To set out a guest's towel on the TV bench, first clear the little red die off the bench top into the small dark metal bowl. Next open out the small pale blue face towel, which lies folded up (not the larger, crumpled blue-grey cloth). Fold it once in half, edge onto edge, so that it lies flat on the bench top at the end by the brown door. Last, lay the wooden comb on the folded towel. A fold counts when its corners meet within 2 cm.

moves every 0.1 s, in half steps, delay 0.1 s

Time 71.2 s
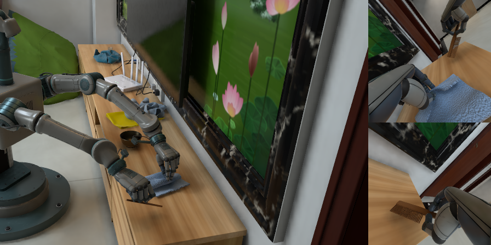C526 R483701506526595485583469453000t518536605i519558604m507532570r492529564l483530557e367646543 L501712561520593471446536576000t517457621i523441622m506444623r492471564l483469556e413653642

L500500500
hold
hold
hold
L502500496504502495500
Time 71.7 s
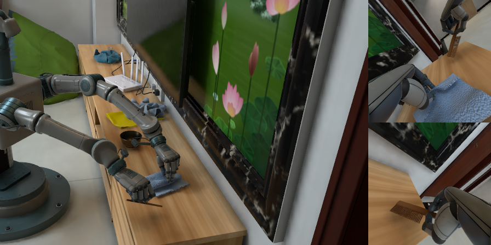C526 R483701506527595485583469453000t518536605i519558604m507532570r492529564l483530557e367646543 L501712561520593470446536576000t517457621i523441622m506444623r492471564l483469556e413653642

L503500493509504487500
L502500492509504487500
L503500493506502491500
hold
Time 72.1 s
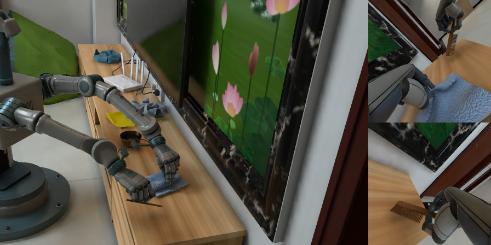C526 R483701506527595485583469453000t518536605i519558604m507532570r492529564l483530557e367646543 L502712560527593475451536580000t517457621i523441622m506444623r492471564l483469556e412654640

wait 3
Lt500493496i500502499m500504497r499500502l501500503
Lt499506500i500495501m500494499r499499506l500500505
Lt498515501i500491501m500488500r499500509l499499512
Lt498517502i500491501m500487500r499498510l500499508
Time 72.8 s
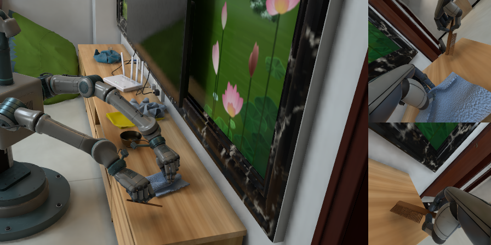C526 R483701506527595485583469453000t518536605i519558604m507532570r492529564l483530557e367646543 L502712560527593475451535580005t517460620i523438622m506441622r492471569l483469560e412654640

Ll500500504
Lt500505500m500497500r500499503l500499502
Lt500501500l500499502
Lr500500501l500499504
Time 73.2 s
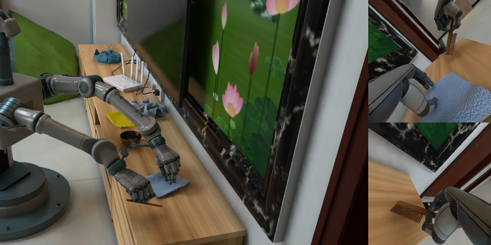C526 R483701506527595485583469453000t518536605i519558604m507532570r492529564l483530557e367646543 L502712560527593475451535580029t515474622i523431623m506430623r491469577l482468567e412654640

hold
hold
L493476507
L485452517r500500499e484442512
L472438539502498503500
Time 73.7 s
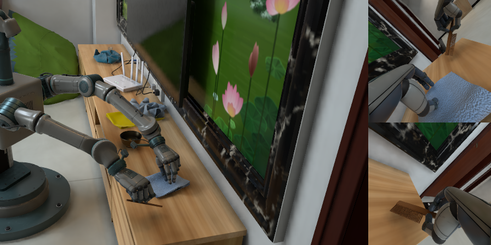C526 R483701506526595485583469453000t518536605i519558604m507532570r492529564l483530557e367646543 L501708561527593475451536580029t515474622i523431623m506430623r491469579l482468570e410647641

L459444559508496509500
L451450573510494513500
R500500504 L448458580510494513500
R507500522504500500500 L449468584510494513500
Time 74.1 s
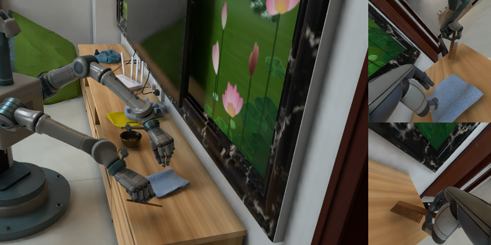C526 R483701506527595485583469453000t518536605i519558604m507532570r492529564l483530557e367646543 L492697575523595481446529579029t515474622i523431623m506430623r491469579l482468570e402627650

R515500543511500498500 L447474585508494514500
R522502566515500498500 L446478588507496512500
R528502582518500496500 L446482588506496510500e448448542
R531502591521500496500 L446482591505496511500e446452538
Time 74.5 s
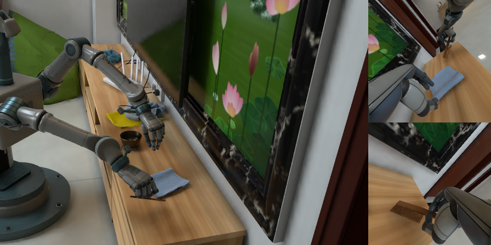C526 R487701517528596493582472450000t518536605i519558604m507532570r492529564l483530557e370646547 L480691594516598487441520578029t515474622i523431623m506430623r491469579l482468570e391614660

R531502591521498496500 L449482584506496513500e447460536
R531506594521498496500 L455486575506496510500e453470530
R529508592521500496500 L462488564505496508500
R531510591517500497500 L474492545
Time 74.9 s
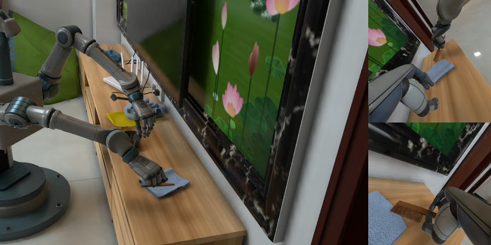C526 R494702538531595509582478447000t518536604i519558604m507532570r492529564l483530557e374649554 L469688612510599490437514577029t515474622i523431623m506430623r491469579l482468570e380606668

R528518591511498498500 L485496528503498505500
R525524581 L492498514
R522524566502500499500
R516520549
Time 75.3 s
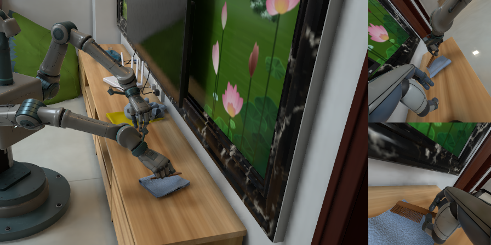C526 R500706557532594516582481446000t518536604i519558604m507532570r492529564l483530557e379656564 L466686617507599492436511576029t515474622i523431623m506430623r491469579l482468570e378605669

R510514531 L500502500
R504504514
hold
hold
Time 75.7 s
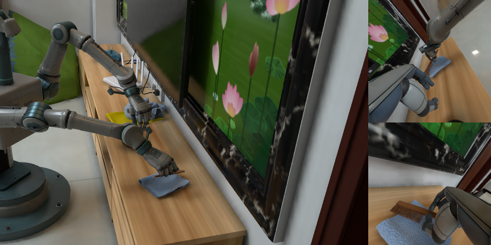C526 R502708563532593516582481446000t518536604i519558604m507532570r492529564l483530557e380659567 L466687617507599492436511576029t515474622i523431623m506430623r491469579l482468570e378605669

R494500490
R487500480
R491510482
R495522492
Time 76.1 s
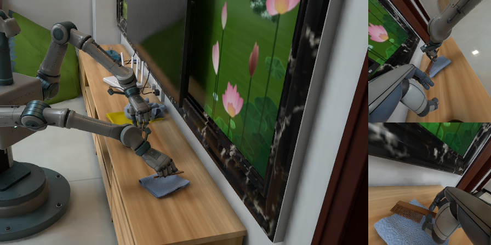C526 R501709560532593516582481446000t518536604i519558604m507532570r492529564l483530557e379656564 L466687617507599492436511576029t515474622i523431623m506430623r491469579l482468570e378605669

R498528497
R498524497
R498524497
R498520497
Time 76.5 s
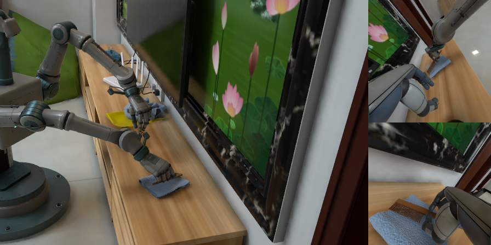C526 R500714559532593516582481446000t518536604i519558605m507532570r492529564l483530557e379657564 L466687617507599492436511576029t515474622i523431623m506430623r491469579l482468570e378605669

R498520497
R499518498e502510496
R500512500e500508496
R499504498e499500498
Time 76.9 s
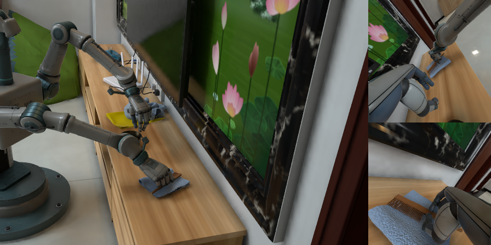C526 R500718559532593516582481446000t518536604i519558605m507532570r492529564l483530557e379659563 L466687617507599492436511576029t515474622i523431623m506430623r491469579l482468570e378605669

Re499498498
hold
hold
Rt499503498i501495497
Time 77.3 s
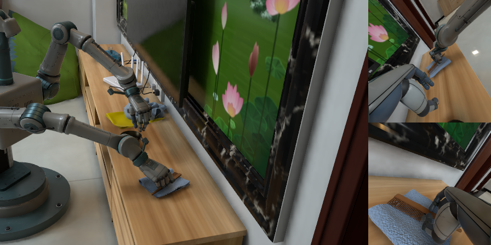C526 R500719558532593516582481446000t518536604i519558605m507532570r492529564l483530557e379659563 L466687617507599492436511576029t515474622i523431623m506430623r491469579l482468570e378605669

Rt500501499i501498499r500500499
Rt500499500i500501500r500500499l499500500
Rt500496500i499503501r499500500l499500500
Rt500494501i499505501r499500500l501500500
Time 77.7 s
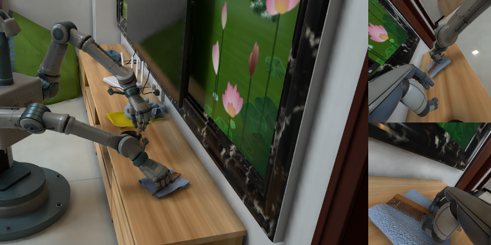C526 R500719558532593516582481446000t518536604i519559605m507532570r492529564l482530556e379659563 L466687617507599492436511576029t515474622i523431623m506430623r491469579l482468570e378605669

Rt500494500i499508500m500501507r500500505l500501504
Rt500496500r500501510l500501506
Rm500503511l500501510
Rr499502507l500501509
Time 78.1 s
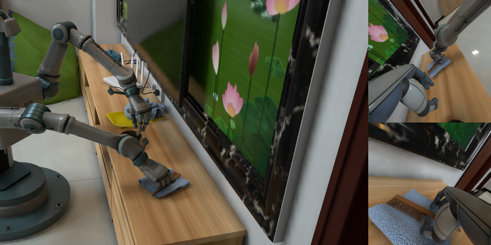C526 R500718558532593516582481446006t518529604i518567605m507533577r492529572l482531561e379659563 L466687617507599492436511576029t515474622i523431623m506430623r491469579l482468570e378605669

Rm500502505r500502504l500501507
Ri500499500m500501503
Rm499501503r500500501
Rl500500502
R500498500t499494501i499505500m500501502
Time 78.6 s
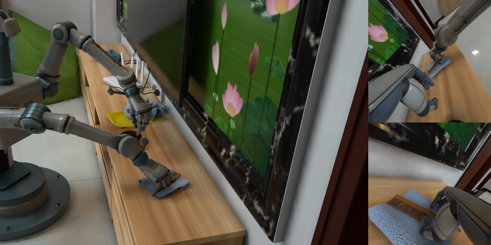C526 R500718558532593516582481446008t518529604i518567605m506536585r491531578l482532570e379659563 L466687617507599492436511576029t515474622i523431623m506430623r491469579l482468570e378605669

R500486500m500501502
R497472499t499496500
R493456497m500500501
R486442492
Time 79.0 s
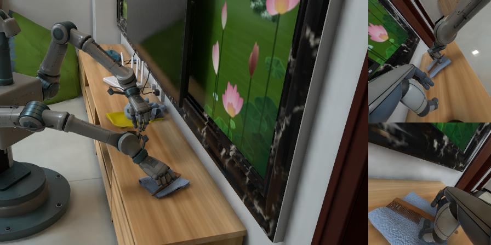C526 R499713558532593516582481446016t517523604i517572605m506537587r491531578l482532570e378655562 L466687617507599492436511576029t515474622i523431623m506430623r491469579l482468570e378605669

R467432478497498507500
R451428462494496513500
R440432450493492516500
R438440447492490517500e453452444
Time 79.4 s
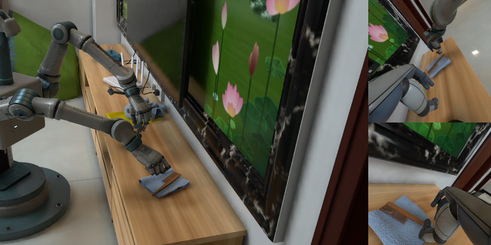C526 R489698551525596513585485449016t517523604i517572605m506536587r491531578l482532570e370640555 L466687617507599492436511576029t515474622i523431623m506430623r491469579l482468570e378605669

R442448449492492517500e458466451
R450456458493494516500
R464470468496494512500
R477482479498496508500
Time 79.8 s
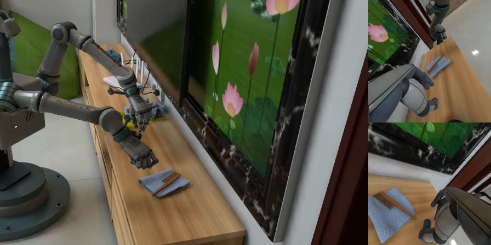C526 R478688542515598509588491454016t517523604i517572605m506536587r491531578l482532570e362634547 L466687617507599492436511576029t515474622i523431623m506430623r491469579l482468570e378605669

R489492490499498506500
hold
hold
hold
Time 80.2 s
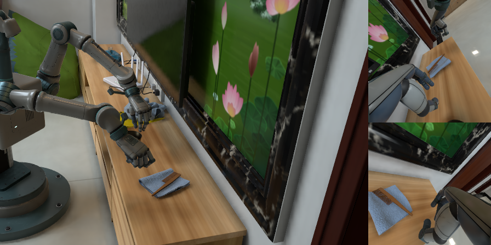C526 R477687541513599509589493455016t517523604i517572605m506536587r491531578l482532570e362633546 L466687617507599492436511576029t515474622i523431623m506430623r491469579l482468570e378605669

hold
hold
hold
hold
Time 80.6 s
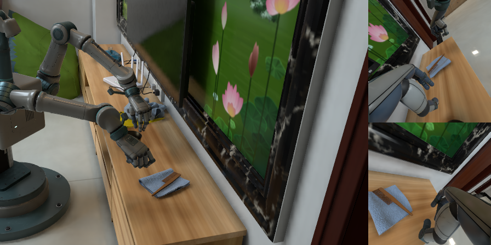C526 R477687541513599509589493455016t517523604i517572605m506536587r491531578l482532570e362633547 L466687617507599492436511576029t515474622i523431623m506430623r491469579l482468570e378605669

hold
hold
hold
hold
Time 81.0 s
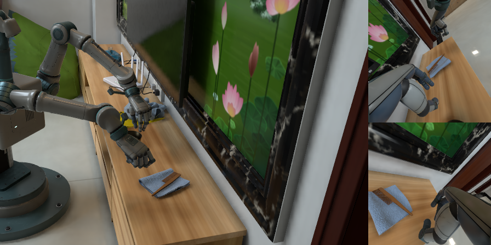C526 R477687541513599509589493455016t517523604i517572605m506536587r491531578l482532570e362633547 L466687617507599492436511576029t515474622i523431623m506430623r491469579l482468570e378605669

done
